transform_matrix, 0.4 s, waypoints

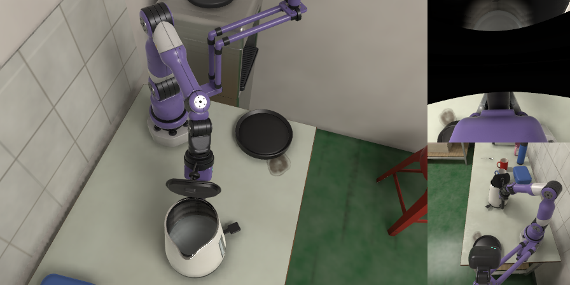R 321 -55 124, 38 -25 -89, -54 -84 0, 3. Camera 646 -172 924, -48 24 -84, 45 89 0
matrix: 0.753 -0.539 0.378 0.321 -0.480 -0.842 -0.246 -0.055 0.451 0.004 -0.892 0.124; gripper: 0.003

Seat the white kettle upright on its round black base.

matrix: 0.752 -0.537 0.382 0.318 -0.478 -0.844 -0.244 -0.051 0.454 0.001 -0.891 0.164; gripper: 0.000
